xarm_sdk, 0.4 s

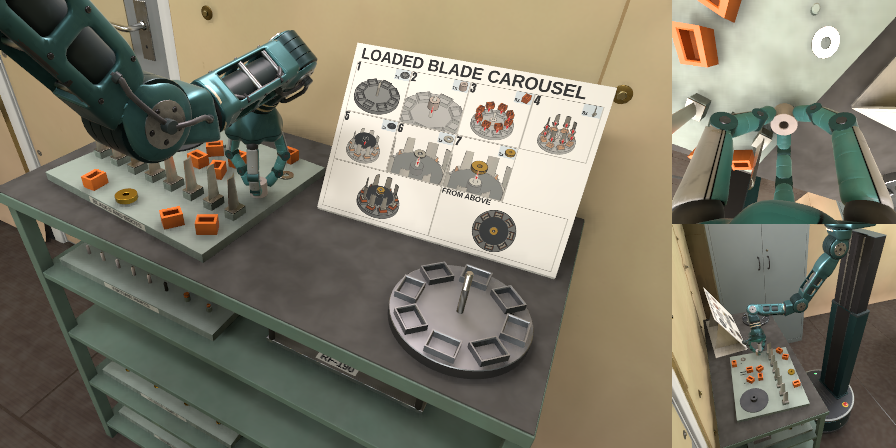R 518 -55 55, 0 0 -100, -19 -98 0, 25, tips 0 -20 152, 18 10 152, -19 11 152. Base. Camera -165 -396 523, 77 22 -59, 30 -95 4
arm.set_servo_cartesian([518.5, -54.9, 54.6, -179.9, 0.0, -11.2])
arm.set_gripper_position(142)
arm.move_thumb(0.0, -19.7, 151.7)
arm.move_index(18.1, 10.4, 151.7)
arm.move_middle(-18.5, 10.7, 152.0)
base.move(0.0, 0.0, 0.0)

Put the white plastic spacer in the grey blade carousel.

arm.set_servo_cartesian([501.4, -96.5, 79.9, -180.1, -0.1, -17.5])
arm.set_gripper_position(57)
arm.move_thumb(0.0, -5.8, 145.4)
arm.move_index(0.8, 0.6, 142.0)
arm.move_middle(-0.8, 0.6, 142.0)
